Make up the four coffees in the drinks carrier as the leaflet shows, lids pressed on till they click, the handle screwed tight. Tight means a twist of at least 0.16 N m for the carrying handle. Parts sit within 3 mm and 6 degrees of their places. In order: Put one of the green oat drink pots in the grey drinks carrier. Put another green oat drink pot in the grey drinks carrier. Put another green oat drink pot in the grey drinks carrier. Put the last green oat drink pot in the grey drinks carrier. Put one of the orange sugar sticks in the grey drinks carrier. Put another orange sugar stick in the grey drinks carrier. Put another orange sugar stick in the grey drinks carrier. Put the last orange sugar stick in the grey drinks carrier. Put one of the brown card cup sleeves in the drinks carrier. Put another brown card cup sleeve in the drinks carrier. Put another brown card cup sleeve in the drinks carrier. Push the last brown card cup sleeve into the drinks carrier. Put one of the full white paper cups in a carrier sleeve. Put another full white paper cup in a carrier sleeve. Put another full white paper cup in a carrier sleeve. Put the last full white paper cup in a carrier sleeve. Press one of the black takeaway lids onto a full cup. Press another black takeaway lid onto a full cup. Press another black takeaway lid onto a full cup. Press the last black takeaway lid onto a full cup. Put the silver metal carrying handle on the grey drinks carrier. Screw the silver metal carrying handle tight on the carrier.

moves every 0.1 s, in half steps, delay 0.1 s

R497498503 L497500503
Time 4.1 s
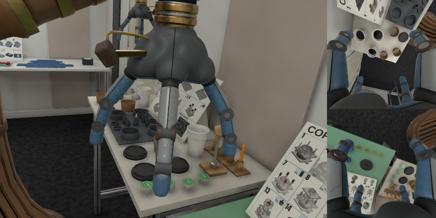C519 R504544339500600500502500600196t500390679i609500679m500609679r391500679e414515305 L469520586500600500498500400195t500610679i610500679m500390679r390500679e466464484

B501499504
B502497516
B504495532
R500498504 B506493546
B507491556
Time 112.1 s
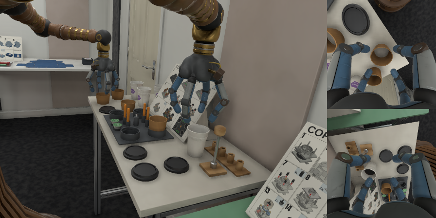C519 R530561425500600500413500549091t500444679i555500678m500555679r444500678e480479333 L421591584499600500415500448096t500558679i558500679m500443679r443500679e324517619

R497498499
hold
hold
hold
R496500502
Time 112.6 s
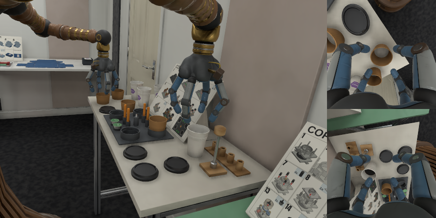C519 R530561425501600500413501549091t500444679i555500678m500555679r444500678e480479333 L421591584500600500415500448096t500558679i558500679m500443679r443500679e324517619

hold
hold
hold
Rt500495500i505500500m500505500r495500500 L498510496499502498500
L499522494
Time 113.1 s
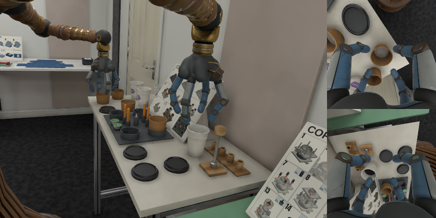C519 R529561426501600500413501549092t500444679i555500678m500555679r444500678e480479333 L421592584500600500415500448096t500558679i558500679m500443679r443500679e324517619

L498530496
Rm500502500 L497534499
L497530499
L500522500
L498510501
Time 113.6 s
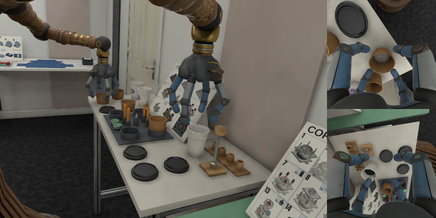C519 R529561426501600500413501549101t500440679i560500678m500560679r440500678e480479333 L422600583500600500414500449096t500558679i558500679m500443679r443500679e323522618

L497502499
hold
hold
Lt500494500i495500500m500505500r505500500
Lt500489500i489500500m500510500r510500500
Lt500497499i495500499m500505499r505500499
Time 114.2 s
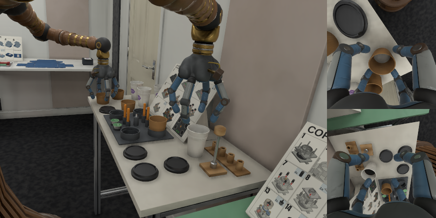C519 R529561426501600500413501549101t500440679i560500678m500560679r440500678e480479333 L422601583500600500414500449090t500555679i555500679m500445679r445500679e323523618

Lt500499500i499500500m500501500r501500500
Lt500497500i497500500m500503500r503500500
Lt500496499i495500499m500505499r505500499
Lt500499500i499500500m500501500r501500500
Lt500499500i499500500m500501500r501500500
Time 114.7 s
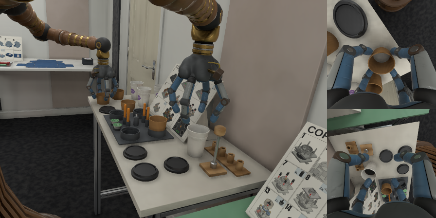C519 R529561426501600500413501549101t500440679i560500678m500560679r440500678e480479333 L422601583500600500414500449076t500548678i548500678m500452678r452500678e323523618

Lt500496499i495500499m500505499r505500499
Lt500499501i499500501m500501501r501500501
Lt500499500i498500500m500502500r502500500
Lt500495499i493500498m500507498r507500498
L497492499t500492497i489500496m500511496r511500496
L497480499t500495498i492500497m500508497r508500497
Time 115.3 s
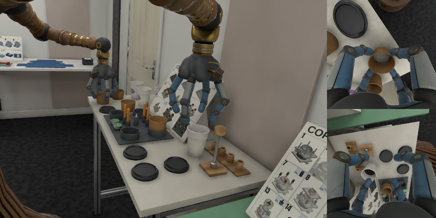C519 R529561426501600500413501549101t500440679i560500678m500560679r440500678e480479333 L422601583500600500414500449072t500546678i546500678m500454678r454500678e323523618

L500466496500504500500t500496499i494500499m500506499r506500499
L505456487500510500500t500497499i495500499m500505499r505500499e521472512
L515452469500518500500
L525456449500528500500
L533464437500534500500t500497499i496500499m500504499r505500499
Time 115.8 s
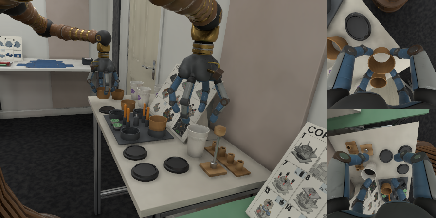C519 R529561426501600500413501549101t500440679i560500678m500560679r440500678e480479333 L424591578500600500409500458072t500546678i546500678m500454678r454500678e327517620

L536472429500536500500r504500499
L537478426500534500500t500498499e590490505
L537482426500534500500e595488501
L538484425500536500500e595494496
L538484425499536498500t500496499i495500498m500505498r505500498e594494490
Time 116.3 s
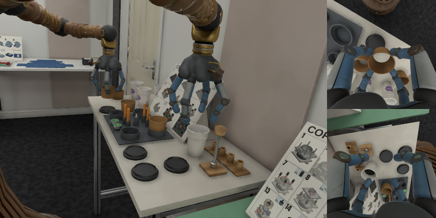C519 R530561426501600500413501549101t500440679i560500678m500560679r440500678e480479333 L435584559500600501400500491073t500547678i546500678m500454678r454500678e349514622

L537486426499534498500i494500498m500506498r507500498e593494486
L537486426500534500500i493500498e595492483
L537488426498534501500t500495499m500507498
L538492425497534499500
L536502429499534498500
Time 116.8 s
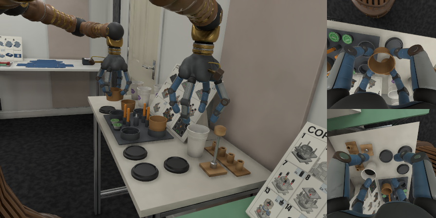C519 R530561426501600500413501549101t500440679i560500678m500560679r440500678e480479333 L446581538500600500403500524072t500546678i546500678m500455678r454500678e376512618

L532516435500534500500t500496499i494500498m500506498
L522530452500528500500e554510473
L509538476499520498500t500497499i495500499m500505499r505499499e524512485
L501530493498510496500m500504499
Li496500499
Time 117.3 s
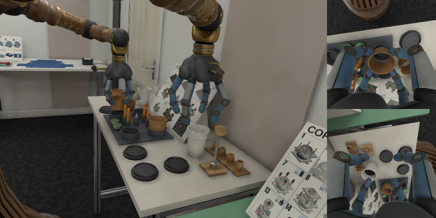C519 R530561425501600500413500549101t500440679i560500678m500560679r440500678e480479333 L453588525500600501412499548072t500546678i546500678m500454678r454500678e393513610

L496500502
Lt500498499
Lr504500499
R498498501 Lm500504499
Lt500497500i495500499m500505499r505500499
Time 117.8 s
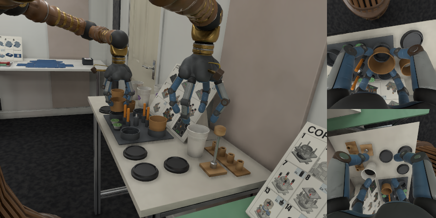C519 R530561425501600500413500549101t500440679i560500678m500560679r440500678e480479333 L453588525501600500413501549073t500546678i546500678m500454678r454500678e393515610

L497500503t500496499i494500498m500506498r507500498
hold
Lm500505499r506500498
Lt500497499i496500499m500504499r505500498
hold
hold
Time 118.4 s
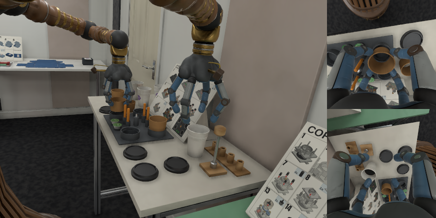C519 R530561426501600500413501549101t500440679i560500678m500560679r440500678e480479333 L453588525501600500413501548072t500546678i546500678m500454678r454500678e393515610

L496504502501500502500
L496510502
L496514502
L496516502
L496514502
